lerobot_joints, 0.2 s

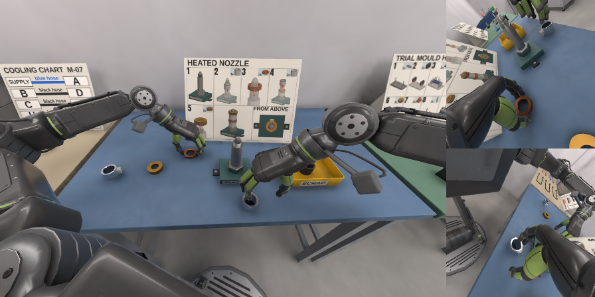R joints 107 32 -95 114 126 -57 -36, 317 10 920, -1 -1 -100, -36 93 -1, 60, tips 15 9 124, 24 84 125, 7 84 125, -10 40 66, -22 39 60. L joints 100 78 -95 109 117 -64 -41, 411 286 875, 0 0 -100, -38 93 0, 44, tips 15 -16 124, 24 -75 125, 6 -75 125, -10 -43 56, -22 -42 51. Torso joints 280. Base. Head 22 43. Camera 98 33 1254, 68 27 -68, 37 -93 0
{"right_j1.pos": 107.4, "right_j2.pos": 31.6, "right_j3.pos": -94.6, "right_j4.pos": 114.2, "right_j5.pos": 126.3, "right_j6.pos": -57.2, "right_j7.pos": -35.9, "right_grip.pos": 62, "right_thumb_x.pos": 14.7, "right_thumb_y.pos": 9.1, "right_thumb_z.pos": 124.3, "right_index_x.pos": 23.9, "right_index_y.pos": 83.7, "right_index_z.pos": 125.2, "right_middle_x.pos": 6.6, "right_middle_y.pos": 83.9, "right_middle_z.pos": 125.1, "right_ring_x.pos": -10.3, "right_ring_y.pos": 40.1, "right_ring_z.pos": 65.8, "right_little_x.pos": -21.7, "right_little_y.pos": 39.0, "right_little_z.pos": 59.6, "left_j1.pos": 99.7, "left_j2.pos": 77.6, "left_j3.pos": -94.8, "left_j4.pos": 109.4, "left_j5.pos": 116.8, "left_j6.pos": -64.4, "left_j7.pos": -40.7, "left_grip.pos": 45, "left_thumb_x.pos": 14.5, "left_thumb_y.pos": -16.4, "left_thumb_z.pos": 124.2, "left_index_x.pos": 23.7, "left_index_y.pos": -75.0, "left_index_z.pos": 125.3, "left_middle_x.pos": 6.1, "left_middle_y.pos": -75.0, "left_middle_z.pos": 125.2, "left_ring_x.pos": -9.8, "left_ring_y.pos": -42.6, "left_ring_z.pos": 56.1, "left_little_x.pos": -21.9, "left_little_y.pos": -41.6, "left_little_z.pos": 51.1, "t1.pos": 279.6, "forward.pos": 0.0, "left.pos": 0.0, "turn_left.pos": 0.0, "pan.pos": 21.9, "tilt.pos": 43.1}

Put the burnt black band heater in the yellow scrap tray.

{"right_j1.pos": 106.9, "right_j2.pos": 30.0, "right_j3.pos": -96.7, "right_j4.pos": 115.5, "right_j5.pos": 124.2, "right_j6.pos": -53.6, "right_j7.pos": -34.2, "right_grip.pos": 62, "right_thumb_x.pos": 14.8, "right_thumb_y.pos": 8.8, "right_thumb_z.pos": 124.2, "right_index_x.pos": 23.9, "right_index_y.pos": 83.9, "right_index_z.pos": 125.2, "right_middle_x.pos": 6.6, "right_middle_y.pos": 84.1, "right_middle_z.pos": 125.2, "right_ring_x.pos": -10.3, "right_ring_y.pos": 40.0, "right_ring_z.pos": 65.7, "right_little_x.pos": -20.9, "right_little_y.pos": 39.1, "right_little_z.pos": 59.0, "left_j1.pos": 102.3, "left_j2.pos": 77.3, "left_j3.pos": -93.2, "left_j4.pos": 109.0, "left_j5.pos": 117.9, "left_j6.pos": -67.7, "left_j7.pos": -39.5, "left_grip.pos": 64, "left_thumb_x.pos": 14.6, "left_thumb_y.pos": -8.8, "left_thumb_z.pos": 124.2, "left_index_x.pos": 23.7, "left_index_y.pos": -84.3, "left_index_z.pos": 125.3, "left_middle_x.pos": 6.1, "left_middle_y.pos": -84.3, "left_middle_z.pos": 125.2, "left_ring_x.pos": -9.8, "left_ring_y.pos": -39.6, "left_ring_z.pos": 59.1, "left_little_x.pos": -21.9, "left_little_y.pos": -41.6, "left_little_z.pos": 54.1, "t1.pos": 279.3, "forward.pos": 0.0, "left.pos": 0.2, "turn_left.pos": 0.0, "pan.pos": 21.8, "tilt.pos": 43.1}
